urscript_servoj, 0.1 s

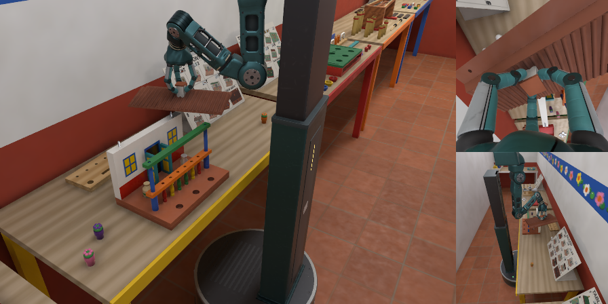R joints -21 -11 140 -38 -107 -133, 312 19 278, 0 -1 -100, -71 70 -1, 25, tips 0 -19 151, 17 10 150, -20 11 151. Torso joints 836. Base. Camera -396 1035 774, 39 -76 -53, -89 -46 0
servoj([-0.3718, -0.1873, 2.4515, -0.6693, -1.8637, -2.3250])
rq_move(212)
set_thumb([0.000, -0.019, 0.151])
set_index([0.017, 0.010, 0.150])
set_middle([-0.020, 0.011, 0.151])
set_torso([0.836])
set_base([0.000, 0.000, 0.0000])

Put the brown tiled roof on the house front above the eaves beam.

servoj([-0.4765, -0.1876, 2.4632, -0.6498, -1.8452, -2.3544])
rq_move(238)
set_thumb([-0.001, 0.002, 0.140])
set_index([-0.004, -0.001, 0.138])
set_middle([0.004, -0.008, 0.135])
set_base([0.000, 0.000, 0.0003])
